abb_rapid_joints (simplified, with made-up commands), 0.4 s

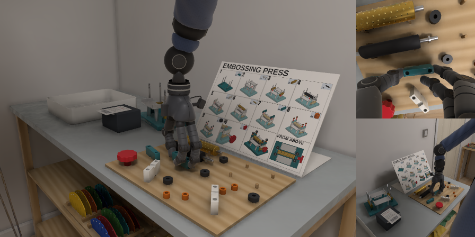R joints 83 55 -124 111 -54 -17 -118, 575 -368 44, -1 0 -100, -16 -99 0, 50, tips 0 -37 176, 15 48 179, -15 22 175. Torso joints 911. Base. Camera 107 -975 389, 58 76 -29, 79 -61 0
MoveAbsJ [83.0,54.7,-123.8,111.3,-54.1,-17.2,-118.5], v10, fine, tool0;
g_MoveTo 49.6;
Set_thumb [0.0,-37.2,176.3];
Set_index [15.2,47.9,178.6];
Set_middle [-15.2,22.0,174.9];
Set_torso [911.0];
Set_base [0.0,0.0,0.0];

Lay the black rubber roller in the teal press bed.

MoveAbsJ [80.6,56.2,-121.8,111.9,-54.4,-18.7,-119.6], v50, fine, tool0;
g_MoveTo 34.6;
Set_thumb [0.0,-21.2,172.3];
Set_index [15.2,17.5,172.5];
Set_middle [-15.2,23.0,175.3];
